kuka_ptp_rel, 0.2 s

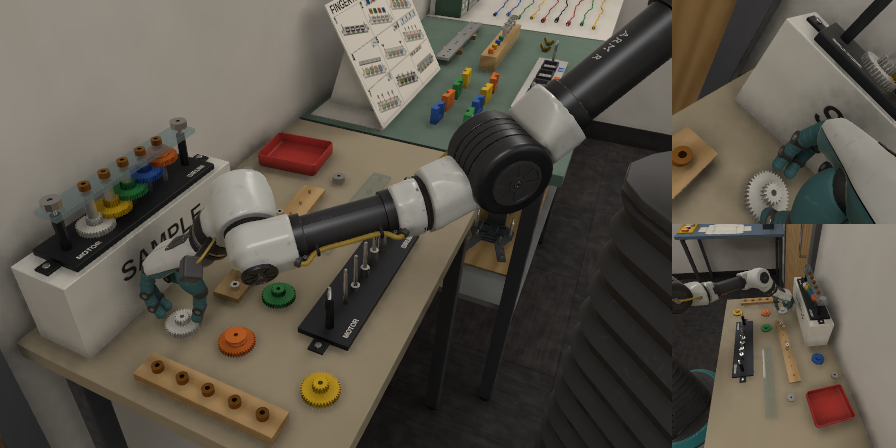R joints 42 3 40 -22 -48 41, 655 -320 29, 4 -1 -100, 84 -54 4, 36, tips 15 18 125, 24 69 125, 6 69 126, -10 40 67, -21 39 60. Torso joints 407. Base. Camera 605 302 608, -23 -77 -59, -96 28 0

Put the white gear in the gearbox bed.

GRIP(33.4)
SET_thumb({thumb_x 0.0, thumb_y 1.1, thumb_z 0.0})
